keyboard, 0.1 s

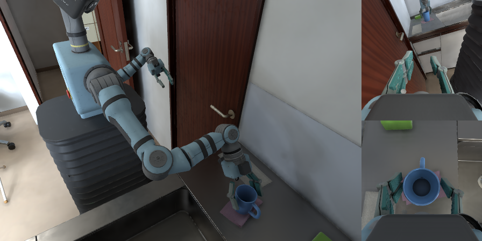R 221 681 443, 31 82 -48, -84 0 -55, 88. L -74 609 1097, 50 35 -79, -86 26 -43, 42. Camera 745, 0 62 78, 100 0 0

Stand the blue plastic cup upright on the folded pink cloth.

R> z6
